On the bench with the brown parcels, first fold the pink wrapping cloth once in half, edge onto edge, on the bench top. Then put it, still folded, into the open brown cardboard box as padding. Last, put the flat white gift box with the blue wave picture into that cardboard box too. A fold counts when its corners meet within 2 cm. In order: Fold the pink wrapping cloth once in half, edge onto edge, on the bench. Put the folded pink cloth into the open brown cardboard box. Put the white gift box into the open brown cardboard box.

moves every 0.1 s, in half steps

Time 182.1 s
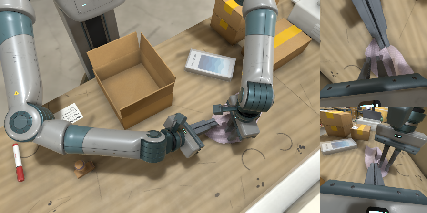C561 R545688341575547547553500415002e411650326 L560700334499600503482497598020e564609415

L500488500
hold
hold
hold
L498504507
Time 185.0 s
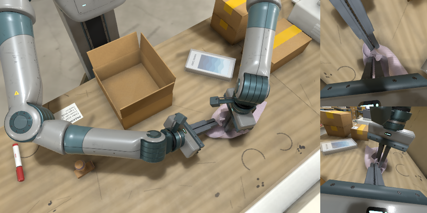C561 R545688341575547547553500415002e411650326 L559700341499600503482497598007e569607420

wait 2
L500494500
L499488498
L500482494
L500480494
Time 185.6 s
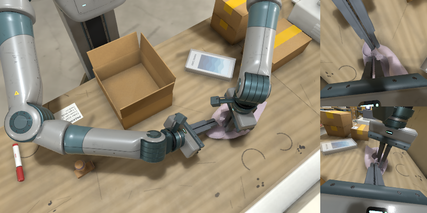C561 R545688341575547547553500415002e411650326 L559698340499600503482497598007e569607420

L499484496
hold
hold
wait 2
L501492502
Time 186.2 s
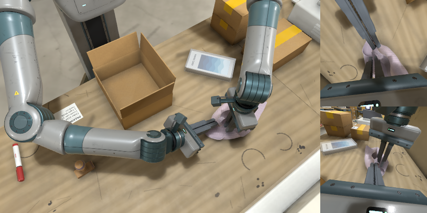C561 R545688341575547547553500415002e411650326 L559697340499600503482497598007e568606420

L501486502
L500480500
L498482501
L498486501
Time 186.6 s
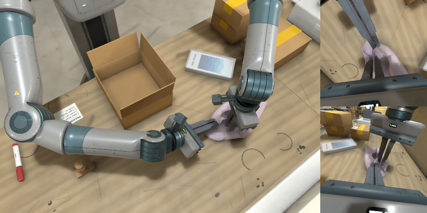C561 R545688341575547547553500415002e411650326 L559694339499600503482497598007e569605420

hold
hold
hold
hold
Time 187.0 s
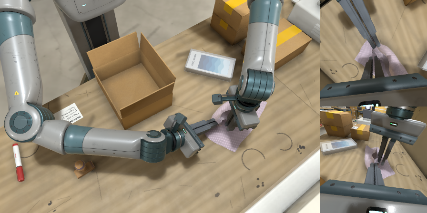C561 R545688341575547547553500415002e411650326 L559694339499600503482497598007e568605420

hold
hold
L502488485498496499505
L507478469496492499506
L516468462496486499500
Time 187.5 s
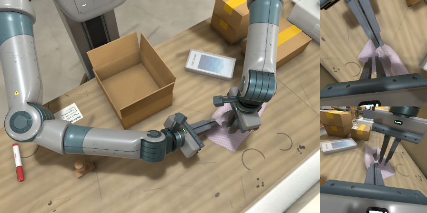C561 R545688341575547547553500415002e411650326 L560692336500600502479498598013e567604419

L527466473496480499507
L545468503498472499500
L559470537498464499507
L571474564499458498500
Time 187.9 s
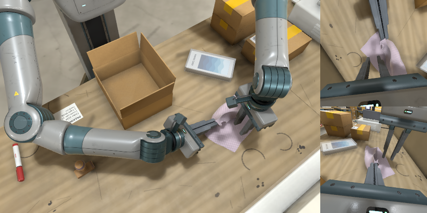C561 R545688340575547547553500415002e411650326 L568687337500600500462500593027e568602420

L575478578500454500504e551478566
L568486580500456500500
L558494577500460500500
L545504574500464500500
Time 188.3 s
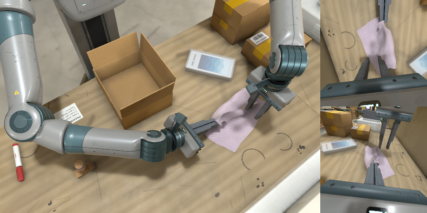C561 R545688341575547547553500415002e411650326 L579685350500600500440500580031e577598432

L539510576500466500504
L535512577500466500500
L533512576500468500500
L528512567500472500500
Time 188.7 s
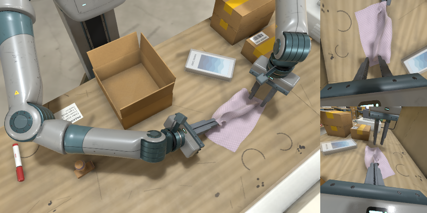C561 R545688341575547547553500415002e411650326 L586687363500600499425501566035e584598445

L520510554500476500500
L512506534
hold
hold
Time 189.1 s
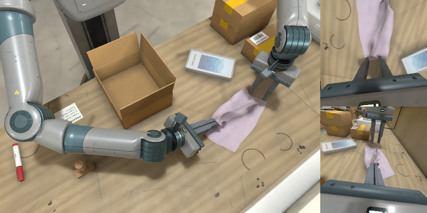C561 R545688341575547547553500415002e411650326 L588689368501600499420501560035e587598451

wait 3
L498498501
L498498499
hold
hold
